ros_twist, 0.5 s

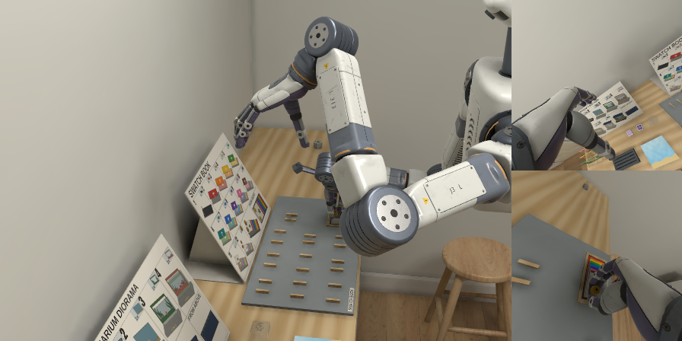R 444 -399 51, 0 0 -100, -27 -96 0, 21, tips 15 29 124, 24 65 125, 6 65 126, -10 40 64, -21 40 58. L 520 248 548, 0 0 -100, -100 0 0, 96, tips 15 12 123, 21 -106 124, 4 -106 125, -13 -107 122, -28 -104 102. Base. Camera 329 1364 1015, 18 -89 -42, -98 -19 -2

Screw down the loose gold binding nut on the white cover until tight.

right_twist: {linear: {x: -0.003, y: 0.002, z: 0.000}, angular: {x: 0.00, y: -0.01, z: 2.08}}
right_gripper: {position: 0.021}
right_thumb: {thumb_x: 0.000, thumb_y: 0.000, thumb_z: 0.000}
right_index: {index_x: 0.000, index_y: 0.000, index_z: 0.000}
right_middle: {middle_x: 0.000, middle_y: 0.000, middle_z: 0.000}
right_ring: {ring_x: 0.000, ring_y: 0.000, ring_z: 0.002}
right_little: {little_x: 0.000, little_y: -0.001, little_z: 0.003}
left_twist: {linear: {x: 0.000, y: 0.000, z: 0.000}, angular: {x: 0.00, y: 0.00, z: 0.00}}
left_gripper: {position: 0.096}
left_thumb: {thumb_x: 0.000, thumb_y: 0.000, thumb_z: 0.000}
left_index: {index_x: 0.000, index_y: 0.000, index_z: 0.000}
left_middle: {middle_x: 0.000, middle_y: 0.000, middle_z: 0.000}
left_ring: {ring_x: 0.000, ring_y: 0.000, ring_z: 0.000}
left_little: {little_x: 0.000, little_y: 0.000, little_z: 0.000}
cmd_vel: {linear: {x: 0.000, y: 0.000}, angular: {z: 0.000}}
